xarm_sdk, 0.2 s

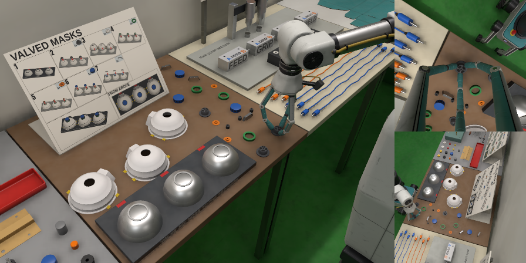R 405 -344 17, 0 0 -100, 0 100 0, 22, tips 0 -16 200, 17 10 200, -15 8 200. Base. Camera 11 396 719, 53 -53 -67, -71 -71 0
arm.set_servo_cartesian([404.8, -344.4, 17.0, -179.8, 0.2, -180.0])
arm.set_gripper_position(106)
arm.move_thumb(0.0, -15.6, 200.0)
arm.move_index(16.8, 9.9, 199.8)
arm.move_middle(-14.5, 8.3, 199.9)
base.move(0.0, 0.0, 0.0)

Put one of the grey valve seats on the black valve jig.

arm.set_servo_cartesian([405.7, -342.6, 25.6, -179.8, 0.2, -180.0])
arm.set_gripper_position(27)
arm.move_thumb(0.0, -2.6, 196.0)
arm.move_index(3.8, 1.9, 194.8)
arm.move_middle(0.5, -0.7, 193.9)
base.move(0.0, -0.1, 0.0)
